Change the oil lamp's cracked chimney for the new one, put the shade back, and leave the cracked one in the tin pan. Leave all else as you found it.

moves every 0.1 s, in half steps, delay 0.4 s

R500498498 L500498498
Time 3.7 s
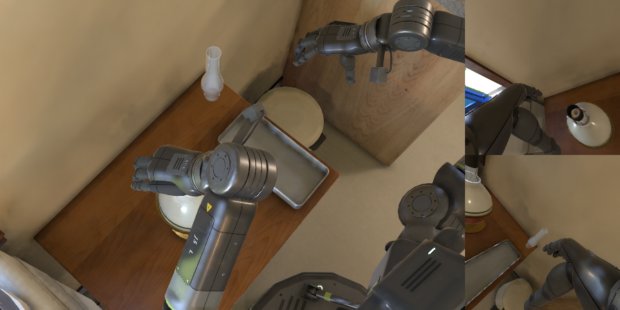C568 R563727389500600500408500538096t515488623i521606624m504606625r487607622l472604602e660686360 L491705319500600500592500462096t515512623i521394624m504394625r487393622l472396602e494697245

hold
Li501500500r500511501l500502501
Li502500500m501500500r500542494l502524507
Li502500500m502500500r502563467l506554496
L501498496r503551448l507561468
Ll505539455
Ll501511465
Ll500499484
Lr500500495l500499494
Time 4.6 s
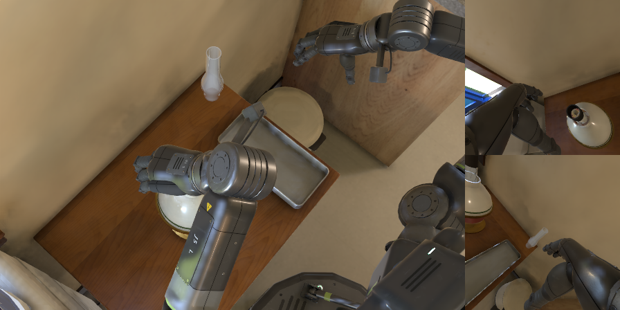C568 R563727389500600499408500538096t515488623i521606624m504606625r487607622l472604602e660686360 L491705320500600500592500462096t515512623i523395624m505394625r488437614l474423609e494697245

Ll501500497
Ri501500500r500489501l500498501
Ri502500500m501500500r500458494l502476507
Ri502500500m502500500r502437467l506446496
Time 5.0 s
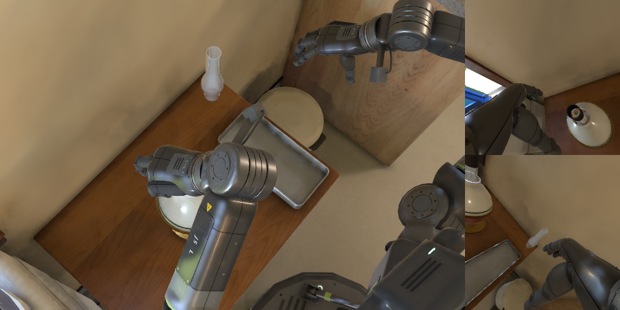C568 R563727389500600499408500538096t515488623i521606624m504606625r487607622l472604602e660686360 L491705319500600500592500462096t515512623i523394624m506394625r490460570l478461562e494697245

Rr503449447l507439468
Rr502476456l505461455
Rl501489465
Rr500500496l500501484
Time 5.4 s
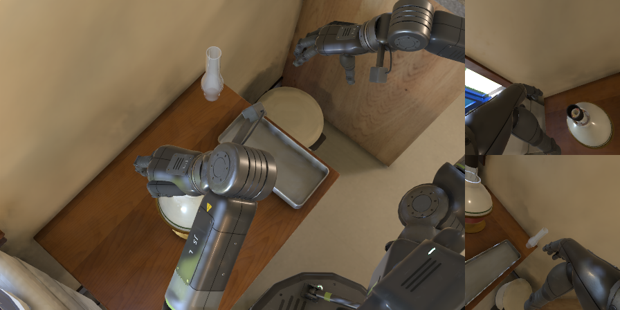C568 R563727389500600499408500538096t515488623i522605624m504606625r487590622l472598605e660686360 L491705319500600500592500462096t515512623i523394624m506394625r490460567l479461560e494697245

Ri501498501r500501495 Li501502501
R497496495496500501500t500506501i501491501m500494500r500501496l501500497 L496502497504500499500t500499500i500503501
R494496491491500504500t500511501i500486501m500488500 L491510496511502496500t500489503i500508502m500506501r500499498l500500498e485512481
R489496486482500509500t500508501m500488500 L481524492518504491500t500498501i500502501m500503500r500499500l500500499e473524460
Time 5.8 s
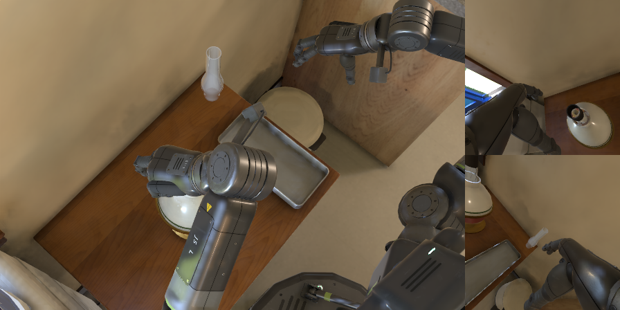C568 R563727389500600499408500538096t515488623i523606624m506606625r490539571l478538566e660686360 L491705319500600500592500462096t515512623i523394624m506394625r490460566l479461560e494697245

R483494482471498511500t500506500i500497500m500495500l500500499 L472536488525506487500t500490503i500503501m500503501r500500499e462538442
R480492480465498514500t500502500 L472544484532508484500t500502499i500497499m500500499r500500501l500500501e460546425
R478498477463498513500t500512501i500495500m500496500r500500499l500500498 L477556483534508480500e459558419
R476494477462500515500t500503500i500499500m500497500r501500500l501500500 L483556482536508481500i500498499e467572420
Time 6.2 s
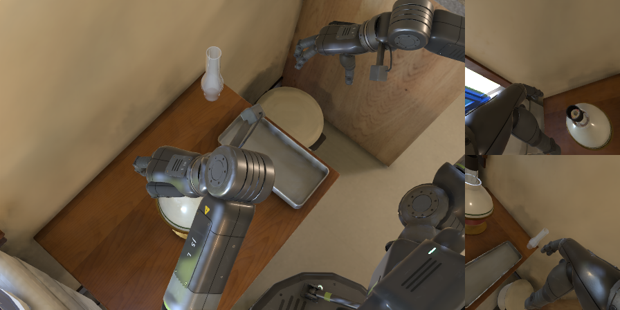C568 R562727388499600497408500538090t515494624i524596626m506600625r490540566l479539560e660687361 L491706320501600503592500461096t515510624i523399626m506395626r490460566l479461560e493699244

R474498477462500515500t500511501i500497500m500495500r500500499l500500499 L490564480536508481500e472594425
R470496476462500515500t500497500i500502500m501500500r500500501l500500501 L496560479536508483500t500501500
R470502476462498515500 L500566478534508484500
R466502475462498515500 L504554480529506487500
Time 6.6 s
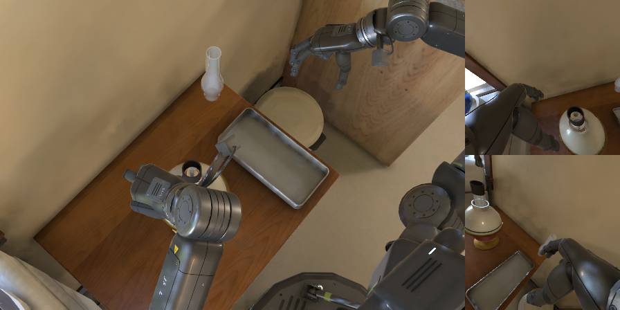C568 R558726384490596475407500537077t515501625i524592626m506594625r490540566l479539559e659692365 L486714318512597523590499456093t515506625i523399626m506398625r490460566l479461560e485707230

R462502474464500515500t500498499 L505540485520506490500
R458504475464500515500 L504522491511504494500
R452506474462500515500 L501510494
R444512473462498515500 L503500496502500498500
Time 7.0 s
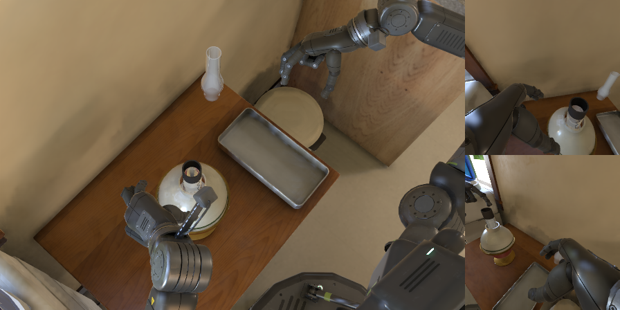C568 R551726378481584450407500536072t515504625i524591626m507591625r490540566l478539560e656699370 L485727315525586544587499451096t515509624i523398625m506398625r490460566l479461560e481727215

R436516471462498515500
R424522473462500515500
R414526473465500514500
R405530475469500512500
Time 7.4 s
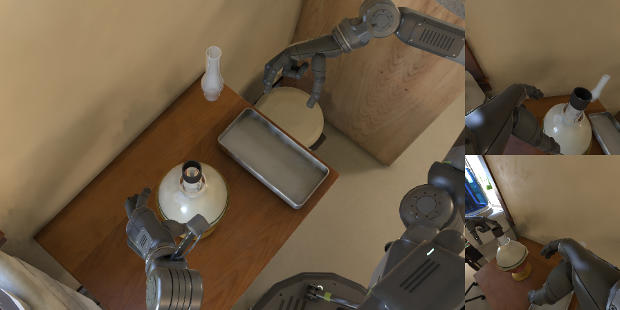C568 R542726373473566430407500536074t515502624i524591626m507592625r490540567l478539560e652706376 L486733314531580552586500449096t515508624i523398625m506398625r490460566l479461560e482736209

R402532479473500511500
R414528483480500508500 L500498498
R435522487489502504500
R463510493495502503500
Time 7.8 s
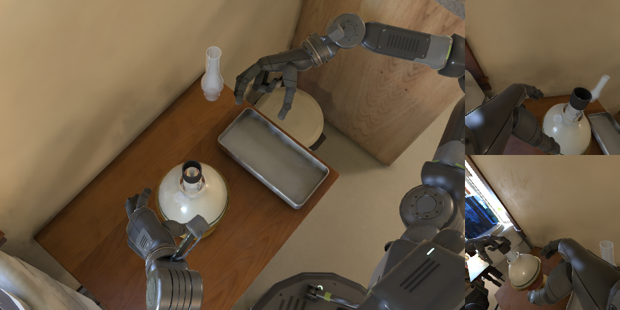C568 R527730367468543415406500535074t515502624i524591626m507592625r490540567l478539560e641715383 L486733314531579552586500449096t515508624i523398625m506398625r490460566l479461560e482736208

R487502495
hold
hold
hold
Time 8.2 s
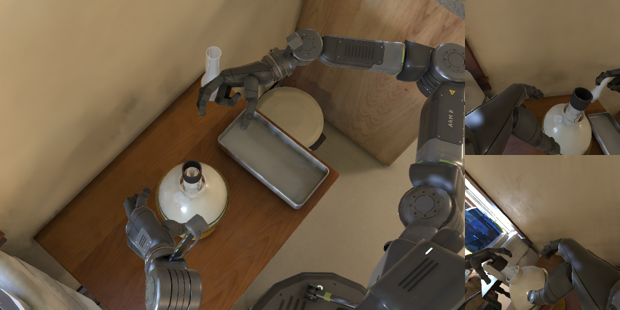C568 R509735364467528410406500534074t515502624i524591626m507592625r490540567l478539560e626727389 L485733314531579552586500449096t515508624i523398625m506398625r490460566l479461560e482736208

hold
hold
R503496494 L503496494
R503494494
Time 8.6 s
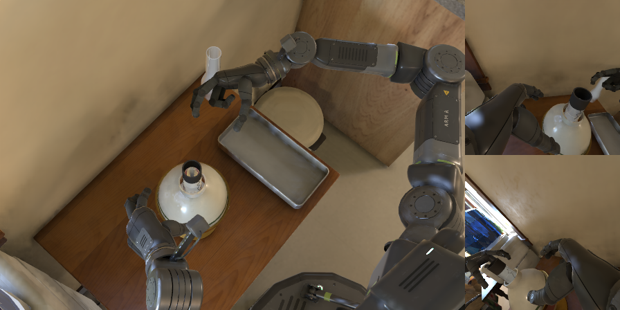C568 R508736364466527410406499535074t515502624i524591626m507592625r490540567l478539560e624728389 L486733314531579552586500449096t515508624i523398625m506398625r490460566l479461560e482736208

hold
hold
hold
L509506514t500495500i500504500m500504500
L522516533t500490500i500510500m500510500
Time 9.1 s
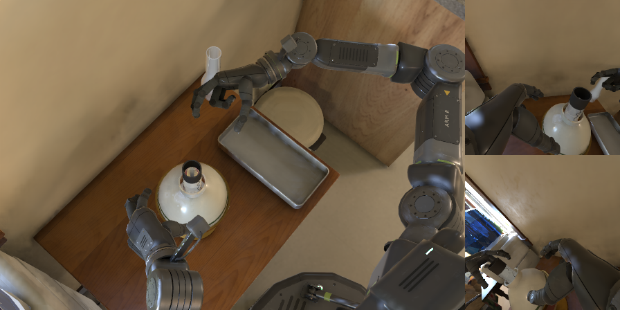C568 R508736363466527410406499535074t515502624i524591626m507592625r490540567l478539560e624728389 L486733314531579552586500449096t515508624i523398625m506398625r490460566l479461560e482736208

L536526556t500494501i500505501m500502501
L542528567t500489502i500505501m500506501r500500499l500500499
L539524561t500498500i500502500m500503500r499500500l501500500
L530516545i500502499l501500500
L516506521i500501500m501505500l500500501
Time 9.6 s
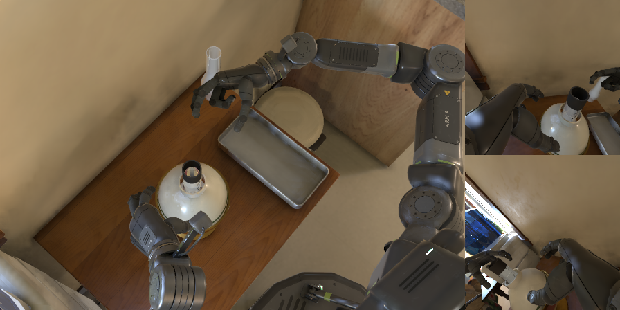C568 R508735363466527410406499535074t515502624i524591626m507592625r490540567l478539560e624728389 L488735317531579552586500449086t515503624i523403625m506402625r490460566l479461560e482737211

Lt500498500i500503500
Lt500488500i500507500m500507499r500500499l500500499
Lt500499500i500500499m500501500r501500500l500500499
Lt500497500i500501500m500502500
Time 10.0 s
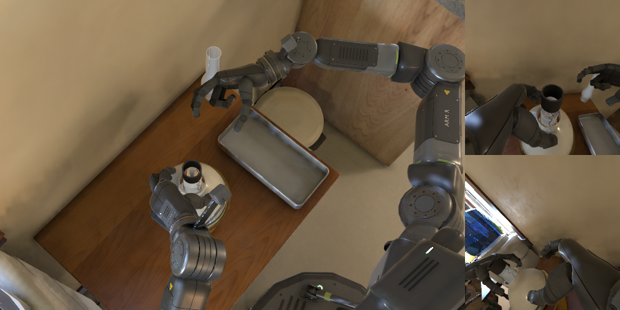C568 R508736364466527410406499535074t515502624i524591626m507592625r490540567l478539560e624728389 L495740329531580552586500449075t515497625i523408626m506407625r490460566l479461560e484739223

Li500503500m500504500
Lt500493500i500511500m500511500
Lt500491500i500511500m500510500
Lt500491500i500505500m500505500
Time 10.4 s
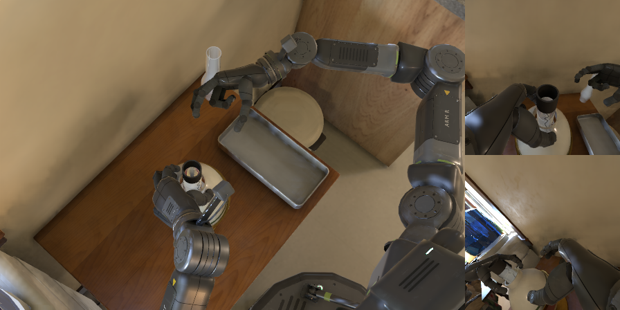C568 R508735363466527410406499535074t515502624i524591626m507592625r490540567l478539560e624728389 L495740330531579552586500449063t515491625i523412625m506413625r490460566l478461559e484739224

Lt500497500i500504500m500499500
Lt500497499i500502500m500503499r500500499
Lt501490498i500506499m500507498r500500497l501499498
Lt501484498i499508499m500510498
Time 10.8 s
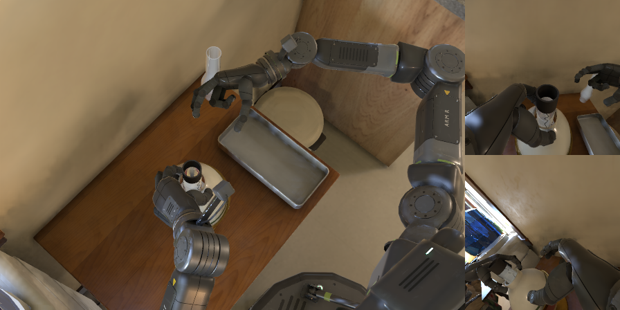C568 R508735363466527410406499535074t515502624i524591626m507592625r490540567l478539560e624728389 L495740330531579552586500449053t515488625i523420625m506421625r490460566l478461559e484739224

Lt501484498r500500497l501499497
Lt501482497i499509499m499510498r500500497
Ll500500498
Lr499500497l500500498
L501488496m500510498l500500498e498486502
L501470496r500500497l500500498
L503440496
L502412498r500499498l500499498
